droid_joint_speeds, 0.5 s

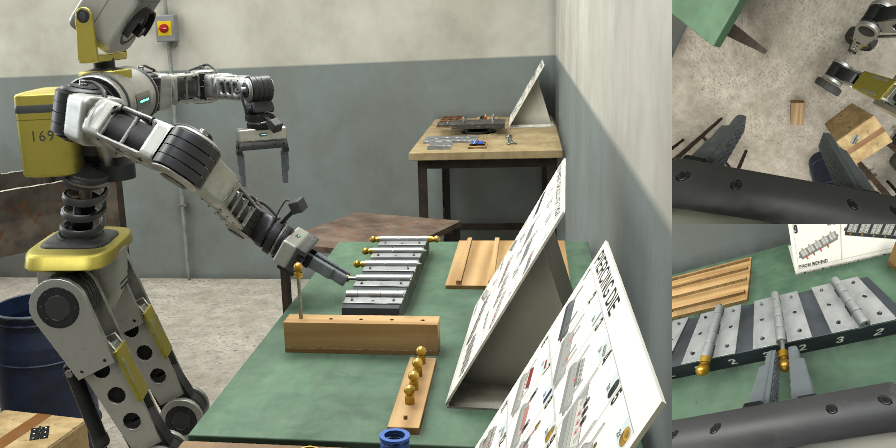R joints 77 43 -121 115 0 -76 -63, 496 -202 43, 84 -14 -53, -16 -99 1, 13. L joints 82 76 -84 134 -92 90 -15, 310 271 150, 0 0 -100, -96 -29 0, 88. Torso joints 434. Base. Camera 559 -1851 511, -4 98 -22, 100 3 -5

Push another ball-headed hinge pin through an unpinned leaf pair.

[0.01, -0.01, 0.02, -0.07, 0.03, 0.07, -0.02, 1.00, 0.00, 0.00, 0.00, 0.00, 0.00, 0.00, 0.00, 0.11, 0.000, 0.000, 0.000, 0.000]
